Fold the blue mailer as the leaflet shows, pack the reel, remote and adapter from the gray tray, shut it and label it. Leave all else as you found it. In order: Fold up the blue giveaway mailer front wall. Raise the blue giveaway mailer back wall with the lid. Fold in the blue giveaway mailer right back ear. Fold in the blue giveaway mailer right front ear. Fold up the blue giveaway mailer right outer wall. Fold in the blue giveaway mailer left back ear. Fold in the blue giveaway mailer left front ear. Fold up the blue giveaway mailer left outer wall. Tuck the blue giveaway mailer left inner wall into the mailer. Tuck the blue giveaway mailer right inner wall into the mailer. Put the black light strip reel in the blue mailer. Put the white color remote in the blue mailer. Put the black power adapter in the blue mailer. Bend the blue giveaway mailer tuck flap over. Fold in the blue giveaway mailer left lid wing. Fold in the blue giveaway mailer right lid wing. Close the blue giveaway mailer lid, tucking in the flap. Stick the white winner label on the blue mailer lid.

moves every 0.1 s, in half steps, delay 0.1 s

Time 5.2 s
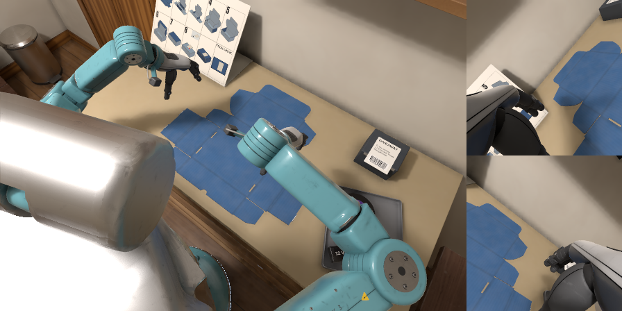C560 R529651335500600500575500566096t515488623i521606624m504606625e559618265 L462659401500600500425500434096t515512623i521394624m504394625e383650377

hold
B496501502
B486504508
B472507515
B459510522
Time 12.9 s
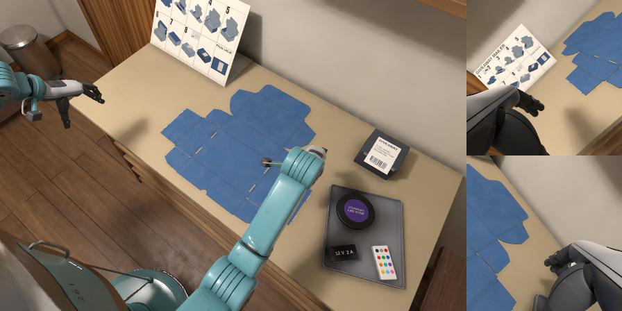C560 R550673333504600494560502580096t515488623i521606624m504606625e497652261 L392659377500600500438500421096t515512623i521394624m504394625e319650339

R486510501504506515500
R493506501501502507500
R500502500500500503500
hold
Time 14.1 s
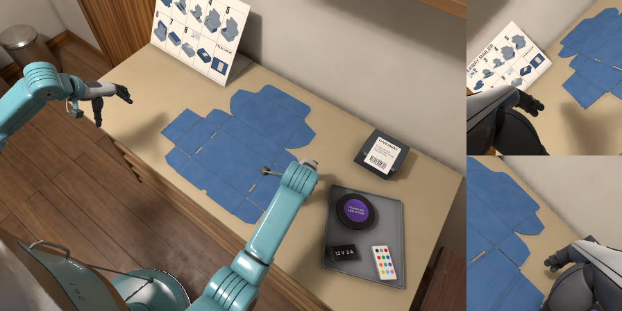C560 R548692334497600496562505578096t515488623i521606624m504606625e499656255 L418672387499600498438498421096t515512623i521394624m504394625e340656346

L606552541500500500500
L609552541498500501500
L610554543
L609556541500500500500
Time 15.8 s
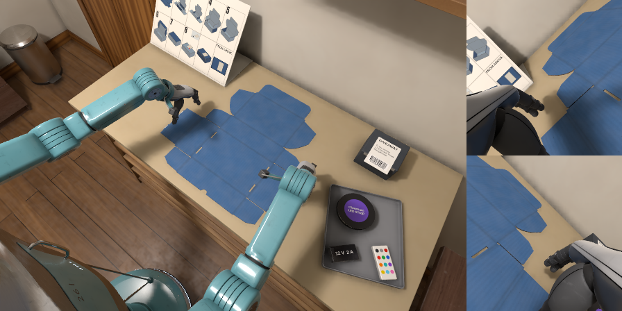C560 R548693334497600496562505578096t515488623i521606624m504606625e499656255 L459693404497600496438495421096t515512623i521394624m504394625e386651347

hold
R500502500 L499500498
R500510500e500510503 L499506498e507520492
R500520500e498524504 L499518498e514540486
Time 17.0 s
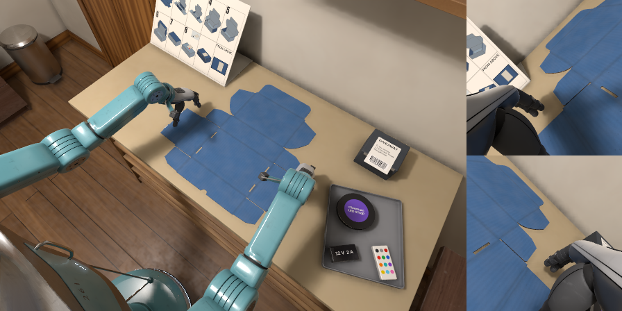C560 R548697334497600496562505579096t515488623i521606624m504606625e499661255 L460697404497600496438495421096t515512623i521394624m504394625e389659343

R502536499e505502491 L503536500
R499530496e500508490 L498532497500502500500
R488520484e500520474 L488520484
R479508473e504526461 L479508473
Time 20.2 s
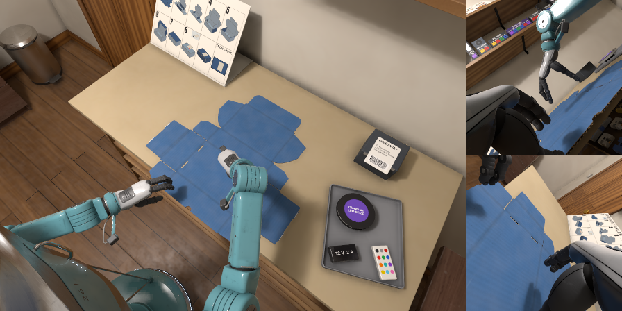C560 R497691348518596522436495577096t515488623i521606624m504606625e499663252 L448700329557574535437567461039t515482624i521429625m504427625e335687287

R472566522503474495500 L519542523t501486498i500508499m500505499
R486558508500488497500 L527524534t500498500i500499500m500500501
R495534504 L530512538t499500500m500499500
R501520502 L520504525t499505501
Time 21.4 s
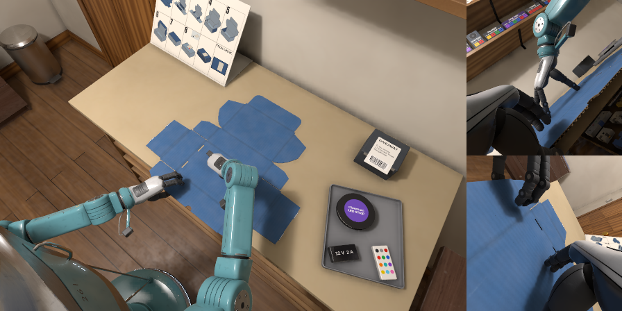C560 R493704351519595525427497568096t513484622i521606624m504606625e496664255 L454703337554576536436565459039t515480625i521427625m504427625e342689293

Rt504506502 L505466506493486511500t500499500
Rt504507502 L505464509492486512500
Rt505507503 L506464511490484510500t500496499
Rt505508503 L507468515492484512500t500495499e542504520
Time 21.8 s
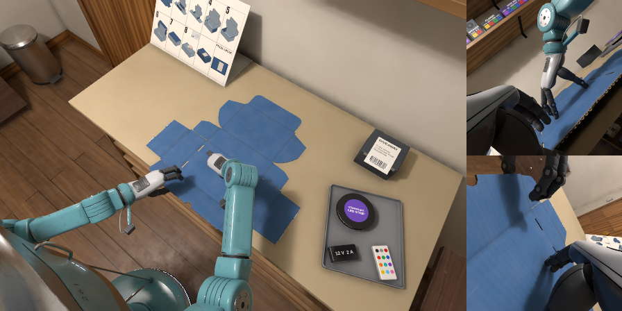C560 R493704351520595525427497568096t514485622i521606624m504606625e496664255 L454697339545582536437557448042t515483625i521427625m504427625e349690293

Rt505509503i501499500 L509470518490484513500t500494499e542500540
L511474524489486512500t500493499e544498549
Rt506509503 L513476526490486510500e546496548
Ri501498501 L514478524490486510500t500492499e547492547
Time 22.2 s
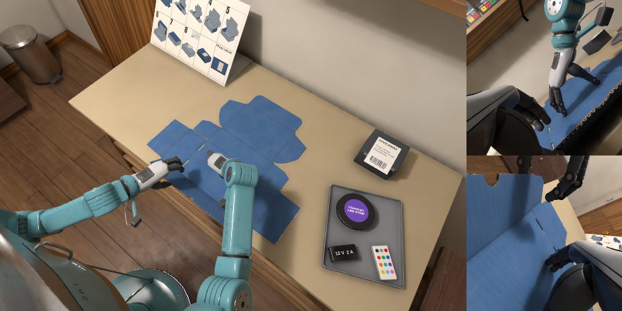C560 R493704352520595524427498569096t514486622i521607623m504606625e496664255 L456692343534587535439549438041t516483625i521427625m504427625e357690302

Rt506510503 L516480526489486509500e547488547
Ri502497501 L518484526491488507500t499491499e546486548
Rt506510503 L521490527492490509500e543484550
Ri502496501 L524494530492494509500t499491499e537478553
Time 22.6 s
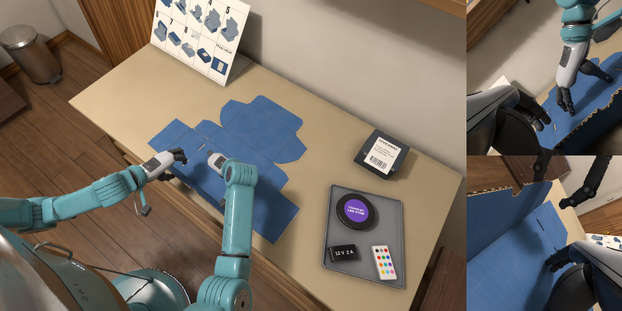C560 R493704352520595524427498569096t514486622i521607623m504606625e496664256 L459689347526591531442541429040t515481625i521427625m504427625e366687312

Rt507510503 L521498532491498507500t500491499e528474554
Rt507511503 L521502532491500507500e524474555
L522506531489500509500t500492499e523474551
Ri502495501 L524510530489500509500e526476536
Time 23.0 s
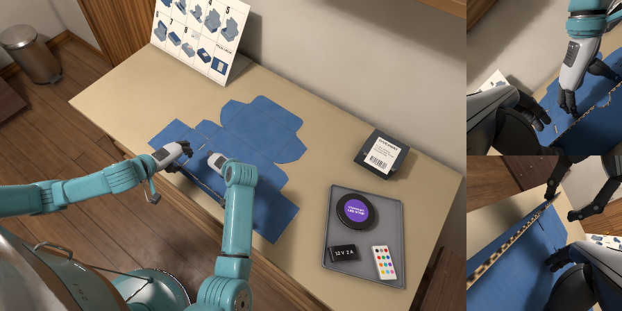C560 R493704352520595525427498569096t514486622i521607623m504606625e496664256 L463688353520595525441532426037t515478624i521427625m504427625e372682323

Rt508512504i502494502 L524512530491500507500
Ri502492502 L522518528491500507500
Ri502490503 L520522528492500506500e516482523
Ri502489503 L518524526494500505500t499495499e509478531
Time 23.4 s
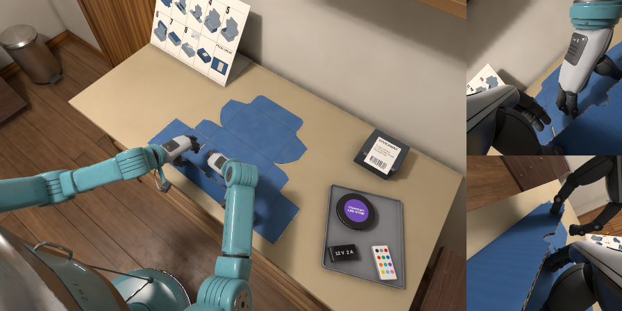C560 R493704352520595525427497568096t514487623i521606623m504606625e496664256 L467691358515597519440524424035t515477624i521427625m504427625e377678327

Ri501487504 L513524523495500504500t500496499e505484522
Rt508512504i501486504 L498506504500500500500t499497499e495500504
Ri501485504 L485488484506500495500t499498499e483516485
L474486470511500491500e469524476
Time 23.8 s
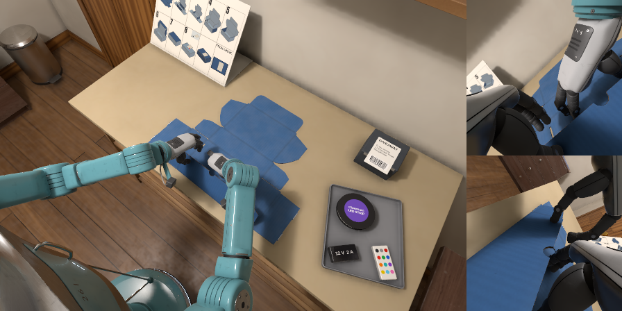C560 R493704352519595526427496568096t515487622i521604625m504606625e496664255 L467691358516597519440525424035t515477624i521427625m504427625e376677329

Rt508513504 L468492466514500492500t499499500e460524476
L469500464514502492500
Rt509513504 L470506462513500490500t499500500
Rt509514504 L470512460509500493500t499501500
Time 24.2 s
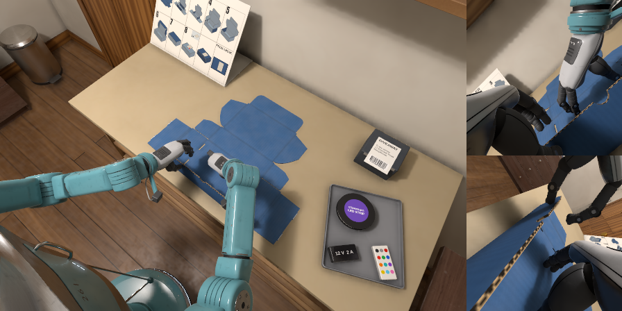C560 R493704352519595526427496568096t515487623i521602625m504606625e496664255 L460689350523593528442536427035t514476624i521427625m504427625e368682324

L471514464503500498500
L474524470497500502500t501502501
L479530476492500506500t501502501
L486524486
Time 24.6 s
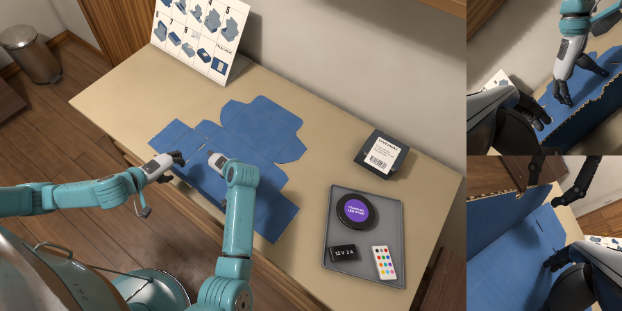C560 R493704352519595526427496568096t515487623i521602625m504606625e496664255 L455693343522593528442536427037t515479624i521427625m504427625e362685319

Rt509514504
hold
Rt509515504
hold
Ri500488502
L504502502
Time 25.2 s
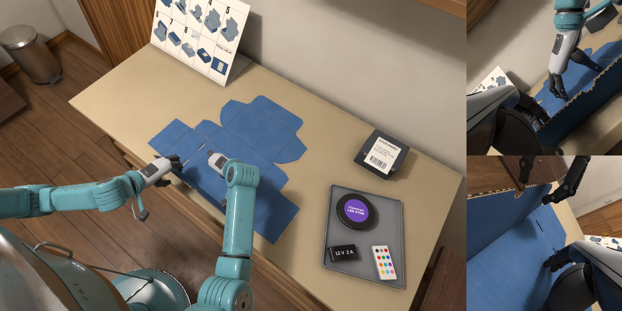C560 R493704352519595526427496568096t515487623i521602625m504606625e496664255 L454694343522594527442535427037t515479625i521427625m504427625e361685319

hold
L502502503
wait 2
R503518495 L504502505498502501500t500494500i500505500m500505500
R502506493i501489502 L505502509
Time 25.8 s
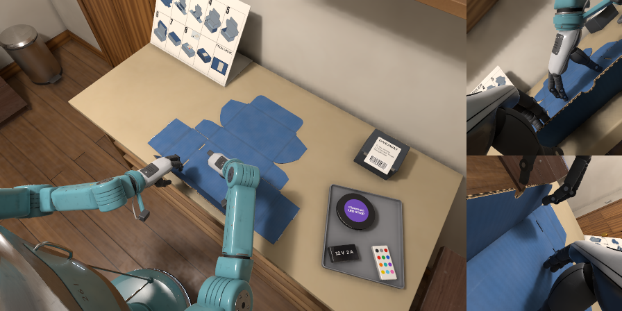C560 R493704352519595526427496568096t515488623i521601625m504606625e496664255 L454694343522594527441535427037t515479625i521427625m504427625e361685319

R500496497t508514503 L504500512500502500500t500494500i500505500m500505500
R499486498 L503498510500502500500t500495500i500505500m500505500
R497478500t505507501i500502500 L502498509500502500500t500495500i500505500m500505500
R500476500t498495499i500512498 L502498506500502500500t500495500i500505500m500505500
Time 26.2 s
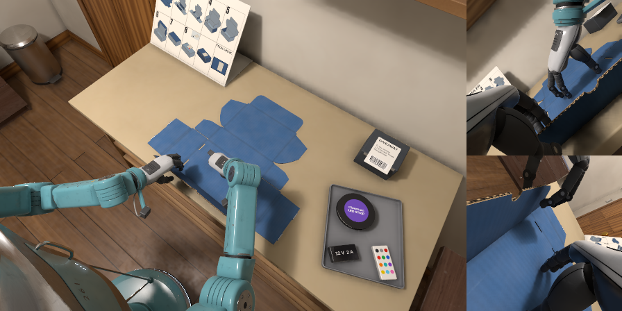C560 R493701351518595525427496568082t522501626i522590627m504606625e497663255 L455694345522594526440534428022t515471625i521434625m504434625e361684320

R503486500t494488497i500514497 L502500503t500495500i500505500m500505500
R501494502t493488497 Lt500495500i500505500m500505500
Rt495492498i500505499 Lt500495500i500505500m500505500
L500500500t500495500i500506500m500506500
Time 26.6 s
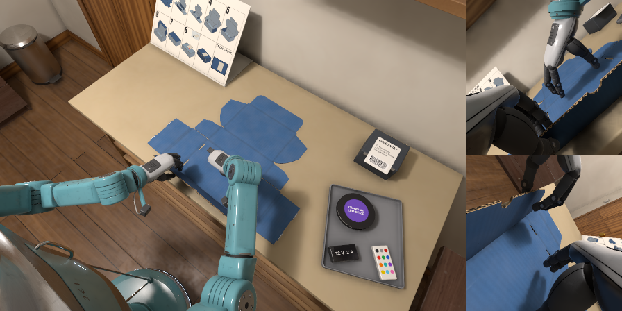C560 R494699351518595525427496568096t516489623i522605624m504606625e497663255 L455694346522594526440534428009t515465625i521441626m504441626e361684321

Lt500494500i500506500m500506500
Lt500494500i500506500m500506500
Lt500496498i500503499m500501499
L499500498t502482492i499511495m500505496
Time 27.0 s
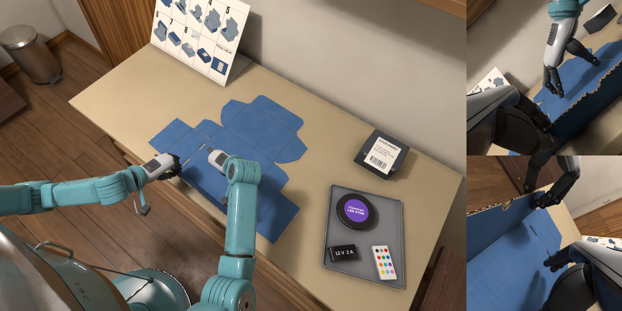C560 R494698351518595525427496568096t515488623i522604625m504606625e497663255 L455694346522594526440534428000t515461626i521446626m504446626e361684321

Lt504468484i498519490m501510494
Lt505463479i498523487m501512493
hold
Li496523487m500512494
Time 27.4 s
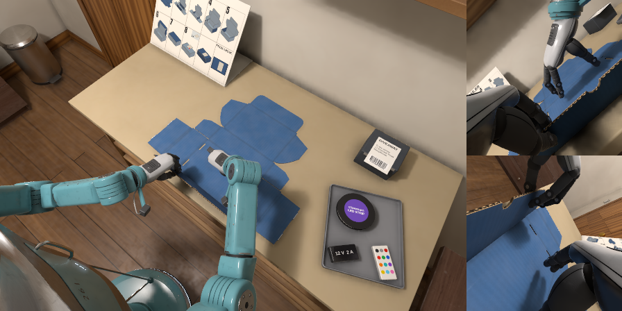C560 R494699351518595525427496568096t515488623i522604625m504606625e497663255 L455694345522594526440534428000t516459624i522448625m505447624e361684321

Ri500499500m500499500
R500484500499508506500t500506501i500494500m500494500
R502458499497518515500t500511501i500490500m500488500
R502442499495524522500t500512501i500491499m500488500 L490500490498500501500
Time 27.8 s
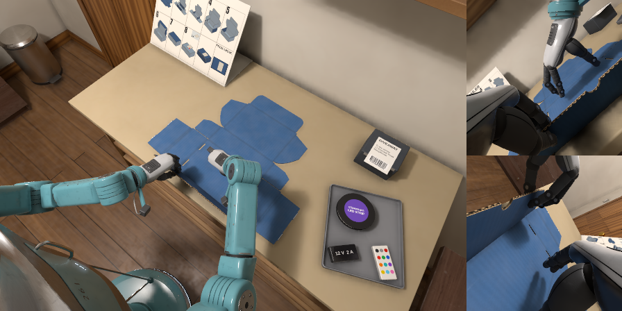C560 R493696351516596524430494571094t515491624i521598626m504602625e498662255 L455694345522594526440534428000t516459624i522447625m505447625e361684321

R503444500493526526500t500513500i500490499m500488500 L475500479497500502500e486500498
R504458499493528526500t500512500i500488500m500488500 L468500469494498505500e481502495
R506472498494528525500t500512500i500493500m500489500 L465500466495498507500
R511480494494526525500t500505500i500494500m500495500e517492489 L465498466495498507500
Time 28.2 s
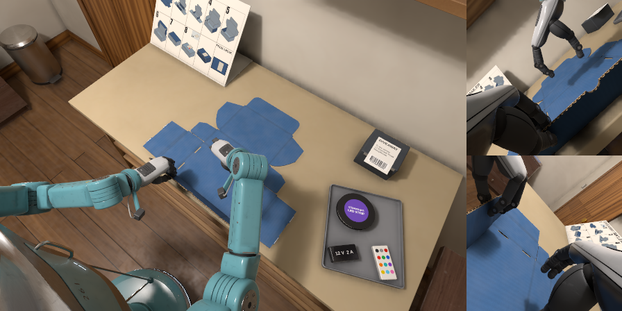C560 R494686351502598517447486584063t515507624i521584625m504586625e499661256 L450694341520595524440531427000t516459624i522448625m505447625e358684319

R517484492494526525500t500504500m500496500e523490487 L467498468494498505500
R520484489494526525500t500504500i500495500m500498500 L468498469494498505500
R523484487494528525500t500516498i499489499m500494499 L467498468494498505500
R526486482493528523500t500503500i500497500m500498500 L472502474495498504500
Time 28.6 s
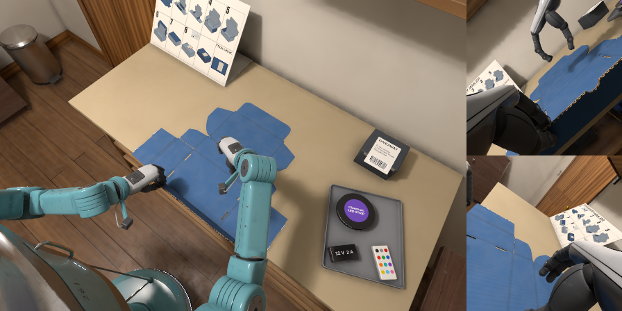C560 R497682349487598514467482593051t515514624i521579625m504581625e502660253 L443693333516596521440526425000t516459624i522448625m505447625e354686316

R529488479493526523500t500496500i500504500m500501500 L485506484
R530492476494526525500i500506501 L494510492
R531492475494526525500 L498510494
R533492474494528525500 L497514492
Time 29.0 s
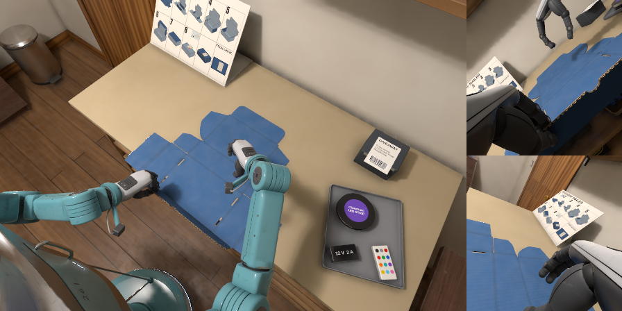C560 R502679344472595514490483598051t515514624i521580625m504580625e504661248 L440694330516597519440525424000t516459624i522448625m505447625e352686314

R536494474494528525500 L497514492
R537494473494526525500 L497514492
R537494473493526523500 L498514494
R537496473493526523500 L496512495
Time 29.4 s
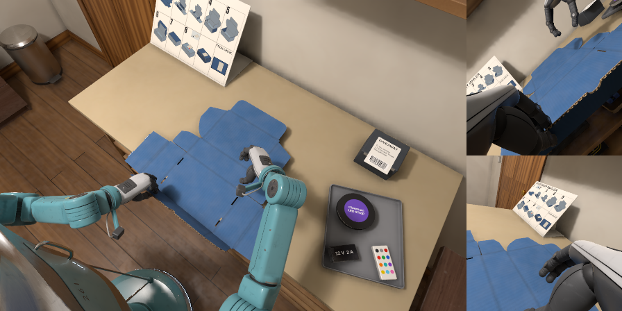C560 R509678339458589517512487598052t515513624i521580626m504580625e506663243 L439696329516597520440525424000t516459624i522448625m504447625e350686313

R537496476494528525500 L498508497
R535498477494528525500
R534498478493526523500
R532498479493526523500
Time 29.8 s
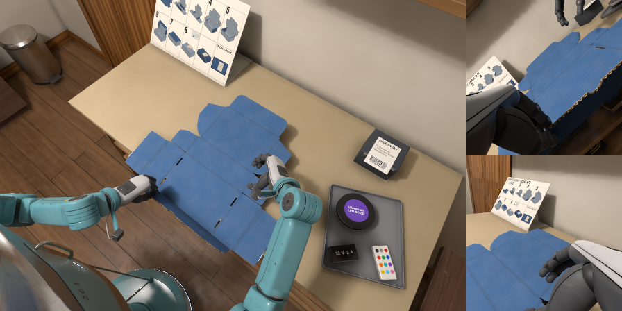C560 R517676333445581523536497593052t515513624i521580626m504580625e507664238 L438697328516597520440525424000t516459624i522448625m504447625e350686313

R532498479493526526500
R530500484493526526500
R527502489494526525500
R522506493493526523500
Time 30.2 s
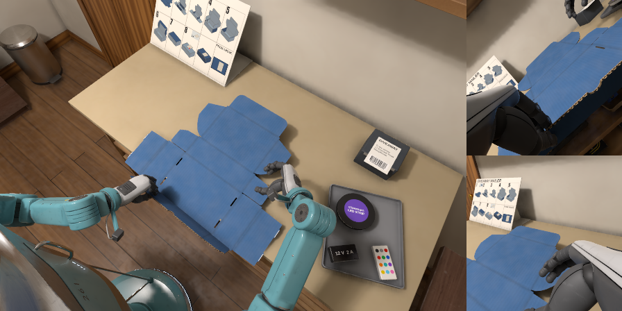C560 R523676330437572530550509586052t515513624i521580626m504580625e508665236 L438697328516597520440525424000t516459624i522448625m504447625e350686313

R522508495491526525500
R523508497494526525500
R523512497494528525500
R522514498493528523500
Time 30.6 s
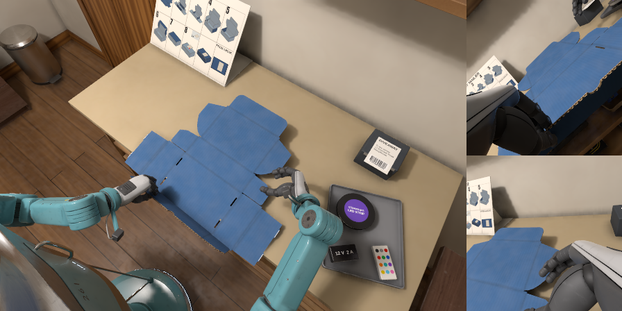C560 R528677329431561539563523574052t515513624i521580626m504580625e507666235 L438697328516597520440525424000t516459624i522448625m504447625e350686313

R523516500493526523500
R521518501493526523500
R521520501494528525500
R520520502494528525500
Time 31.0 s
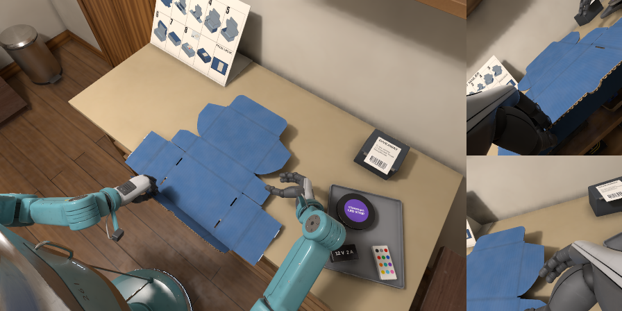C560 R532680330430551550571539559052t515513624i521580626m504580625e506667235 L438697328516597520440525424000t516459624i522448625m504447625e350686313

R520522502493526523500
R519522505493526523500
R518522506493528523500
R516524508493528523500
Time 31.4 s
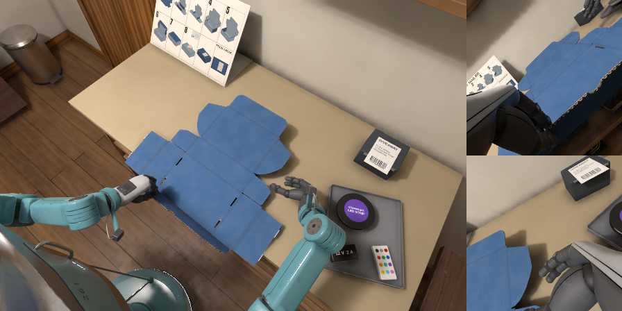C560 R537684331433541562572554542052t515513624i521580626m504580625e504668236 L438697328516597520440525424000t516459624i522448625m504447625e350686313

R516526508493528523500
R515526509494528525500
R516526510494528525500
R512520508495520517500
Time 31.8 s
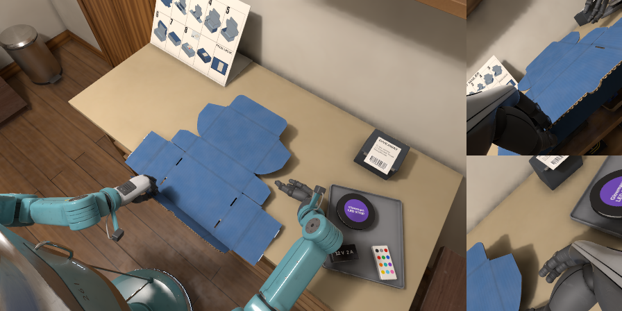C560 R540689333440532573568569525052t515513624i521580626m504580625e502669239 L438697328516597520440525424000t516459624i522448625m504447625e350686313

R505508503498508507500
hold
R500500500
hold
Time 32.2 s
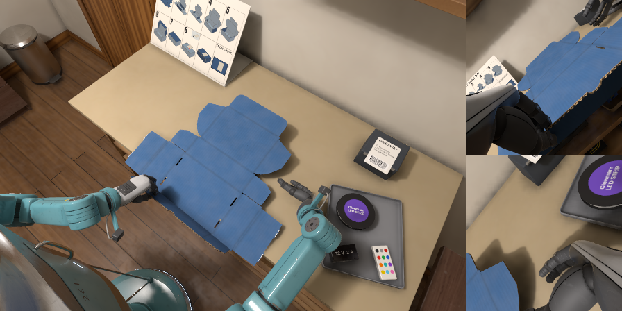C560 R541691334443530576565573520052t515513624i521580626m504580625e502669239 L438697328516597520440525424000t516459624i522448625m504447625e350686313

R485508510
R457518524
R439520536
R436516541
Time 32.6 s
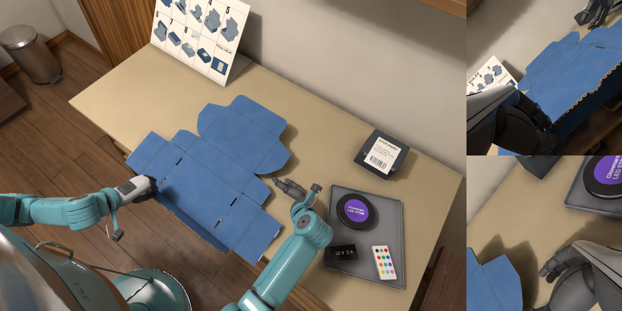C560 R534694338443531576565573520052t515513624i521580626m504580625e498671240 L438697328516597520440525424000t516459624i522448625m504447625e350686313

R438510544e478510515
R439506549e490502510 L501502502
R453504537e498498507
R478502517 L503502500
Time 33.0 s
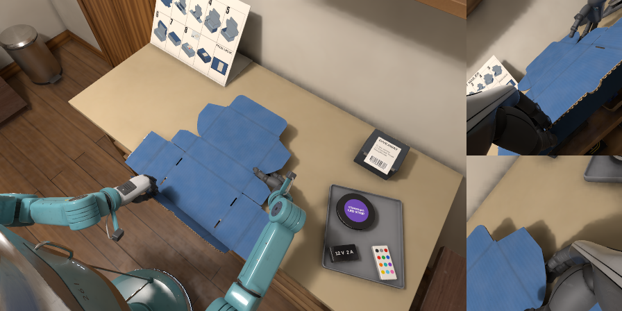C560 R522695347443531576566573520052t515513624i521580626m504580625e495673243 L439697329516597520440525424000t516459624i522448625m504447625e350686313

L503502500
hold
L501502502t506463479
hold
Lt505465481i497522488m500511494
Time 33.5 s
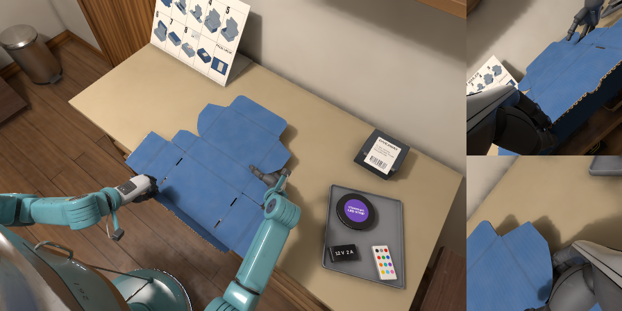C560 R521695348443531576565573520052t515513624i521580626m504580625e495672243 L439697329516597519440525424000t516459624i522448625m504447625e350686313

Lt502482492i498511495m500505497
Lt499500500i500499500m501500500
Lt500501500m501499500
Lt500501500i501498500m500498500
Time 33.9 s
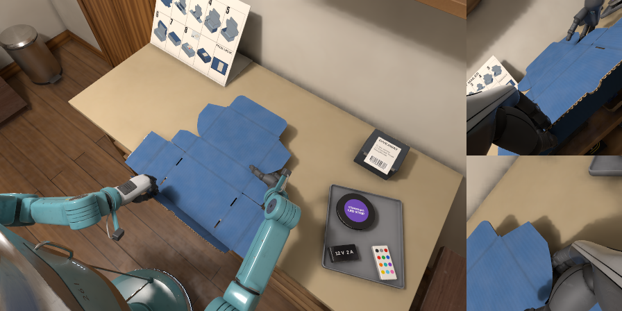C560 R521695348443531576565573520052t515513624i521580626m504580625e495672243 L439697329515597519440525424001t515462625i521447625m504446625e350686313

Lt500501499i500498500m500497500
Lt500502499i500497500m500496500
Lt500509500i500490501m500491501
Lt500515500i500485501m500486501
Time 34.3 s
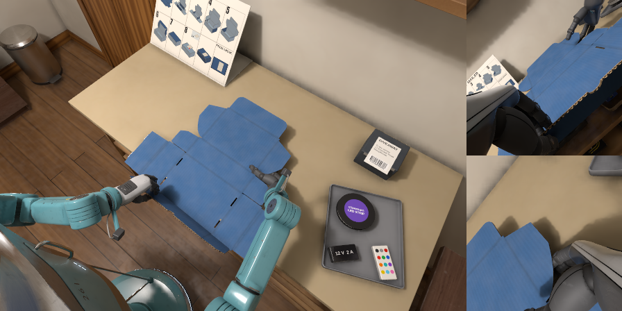C560 R521695348443531576565573520052t515513624i521580626m504580625e495672243 L439697329515597519440524424009t515466624i522442625m504441625e350686313

Lt500517500i500482500m500483500
Lt500517500i500482500m500482500
Lt500517500i500482500m500482500
Ri501501499 Lt500518500i499482500m500482500
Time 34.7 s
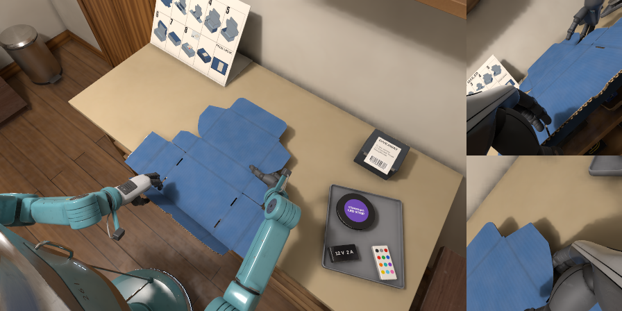C560 R521695348443530576565573520052t515513624i521580626m504580625e495672243 L439697329515597519440524424047t515484624i522422626m504422625e350686313

Lt500518500i499483500m500483500
Lt500517500i500483499m500483500
Lt500514499i500488499m500486500
Li500493499
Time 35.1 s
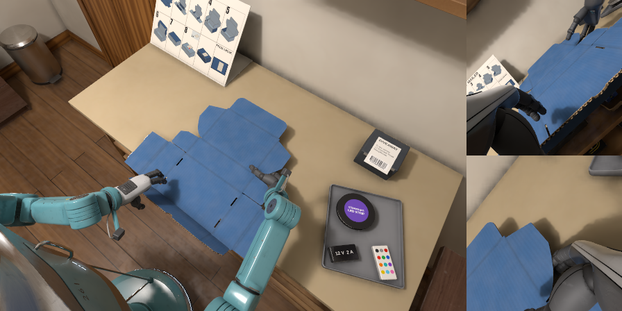C560 R521695348443530576565573520053t515513624i522581625m504580625e495672243 L439697329515597519440525424093t515507624i521398625m504399626e350686313

Ri500499501
hold
L502488503493504508500
L508468507484512515500
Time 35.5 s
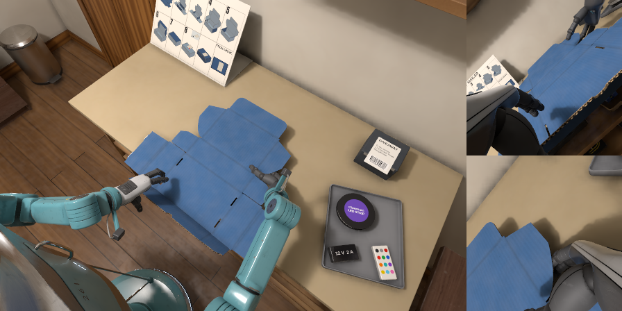C560 R521695348443530576565573520053t515513624i522581625m504580625e495672243 L439697329515597519439524424096t515512623i521394624m504394625e352686313

L512454511479520519500e559486545
Ri499499500 L513452513479526519500
L514458514486532514500
L520466515492536509500
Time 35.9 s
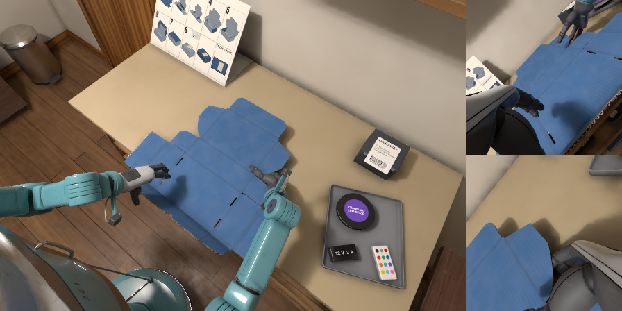C560 R521695348443530576565573520052t515513624i521580626m504580625e495672243 L441687331503600503424504435096t515512623i521394624m504394625e363683323

L522474515497536505500
L525478516498536501500
L527484514498538501500
Ri501500500 L527488514498538501500
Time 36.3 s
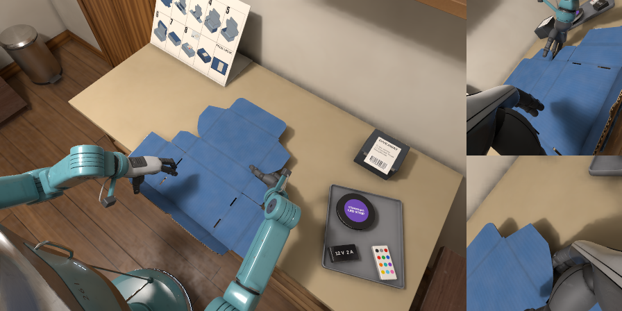C560 R521695348443530576565573520052t515513624i521580626m504580625e495673243 L446683334501600501411501455096t515512623i521394624m504394625e367678330

L527490514500538500500
L526492513500538500500
L526498510500538500500
L525502506502538499500
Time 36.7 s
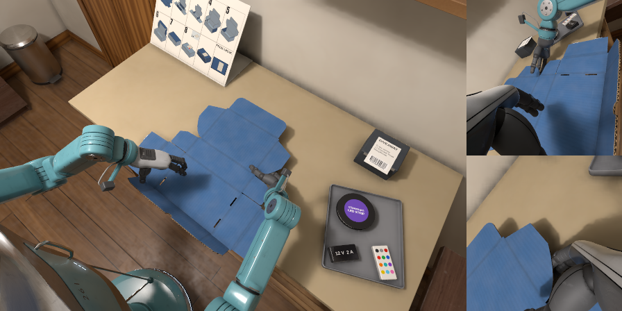C560 R521695348443531576565573520052t515513624i521580626m504580625e495673243 L451681336500600500402500482096t515512623i521394624m504394625e370674336

L524506504505536496500
L521510504509536495500
L521512504511536494500
L520516502511536494500
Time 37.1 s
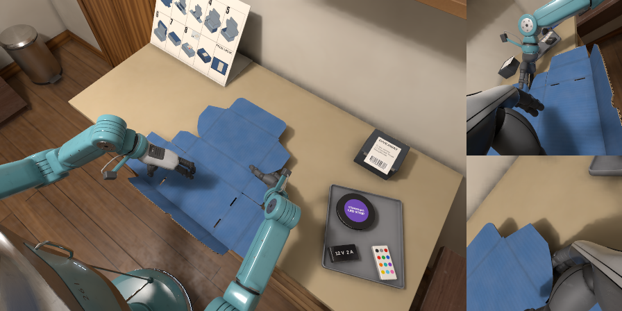C560 R521695348443531576565573520052t515513624i521580626m504580625e495673243 L456682337502600505400502510096t515512623i521394624m504394625e371671338

L518520501513534494500
L517522499517534492500
Ri499501499 L519528498518532491500
L519536495520530489500
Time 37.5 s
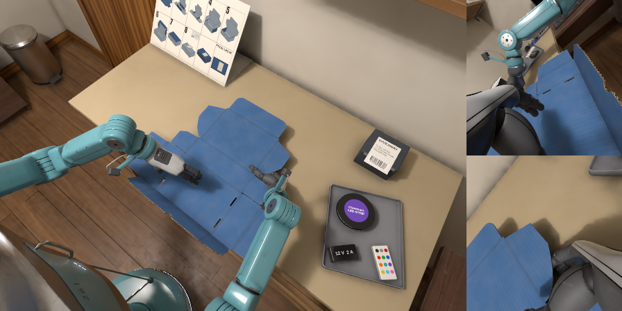C560 R521695348443530576565573520052t515513624i521580626m504580625e495672243 L460686338510599514406504535096t515512623i521394624m504394625e370671339

L518550491523526490500
L516568488528522490500
L511564488522516493500
Ri501499501 L505544496510506497500
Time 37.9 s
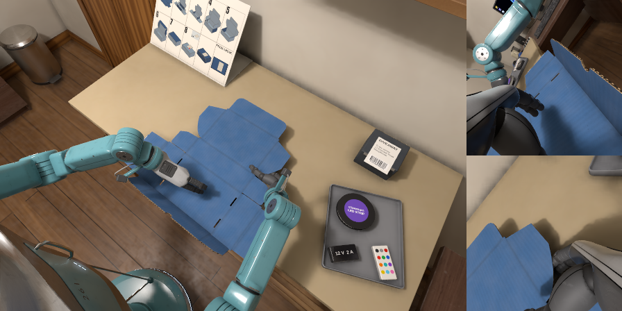C560 R521695348443531576565573520053t515513624i520581625m504580625e495673243 L464698336520594529415502552096t515512623i521394624m504394625e368674336

L500528500
L498522501
R502494499506496495500 L498522501500500500500
R503484498517492486500 L497528502
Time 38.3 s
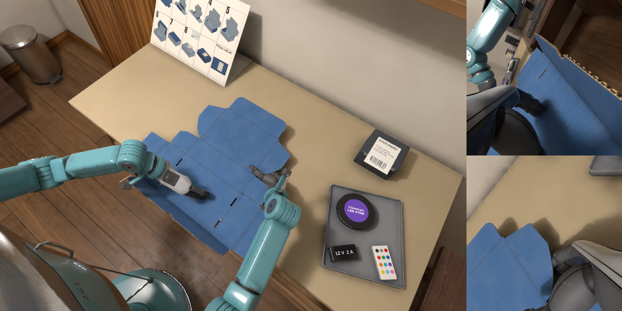C560 R521695348443530576566573520053t515513624i521581626m504580625e495673243 L465703337522593530415502553096t515512623i521394624m504394625e366675335

R501472492523486484500 L497528502
R495464484524480486500 Li502500500
R491458479523478487500i500498500 Lt503499501i503500500
R489460476523476487500
